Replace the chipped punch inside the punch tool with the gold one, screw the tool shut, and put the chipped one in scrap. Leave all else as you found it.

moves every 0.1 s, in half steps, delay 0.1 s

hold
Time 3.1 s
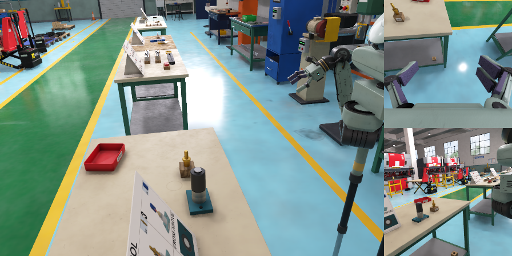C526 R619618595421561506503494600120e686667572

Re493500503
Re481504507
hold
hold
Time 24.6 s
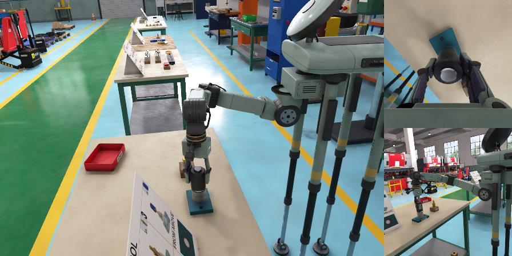C526 R499648457500600500400500509050e512608544

R498496501500376500500
R498496501500374500500e500502500
R498496501498372501500
R498496501498376501500e502490504
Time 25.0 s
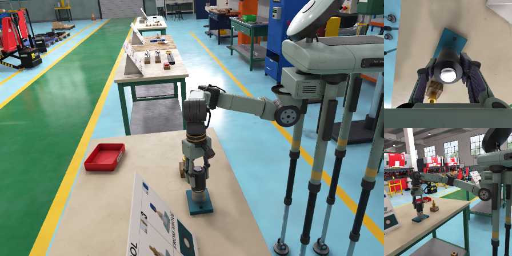C526 R499648457500600500430500429050e512609544

R498496501500374500500
R498496501498374501500
R500496500498376501500e499504503
R500496500498374501500e504488503
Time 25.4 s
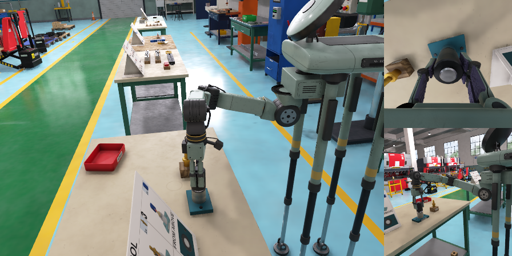C526 R499648457500600500510500401050e511609544

R500496500498374501500
R500496500498376501500
R500496500500382500500
R500496500500424500500
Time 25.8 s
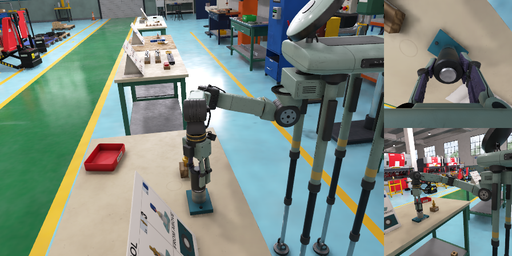C526 R499648457500600500583500444050e511610544

hold
hold
hold
R500498500500504500515
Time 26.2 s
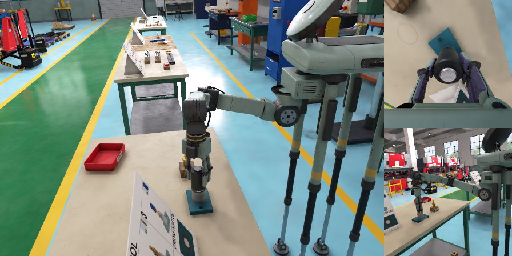C526 R499648457500600500590500456050e511610544

R500500500500514500510
R500502500500554500500
R500502500500596500500
R500500500500620500500
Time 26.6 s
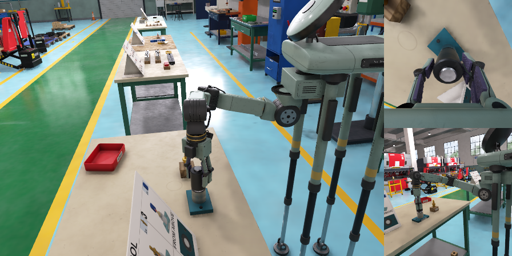C526 R499648457500600500568501427060e512609544

R500500500500624500500
R500500500499626498500
R500500500498626501500
R500500500500624500500
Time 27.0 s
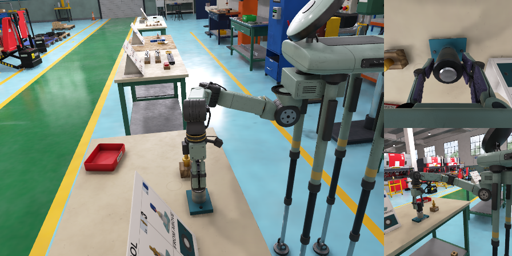C526 R499648457500600500487500401060e513605545

R500500500500622500500
R500500500500622500500
R500500500500624500500e512468506
R500500500500626500500
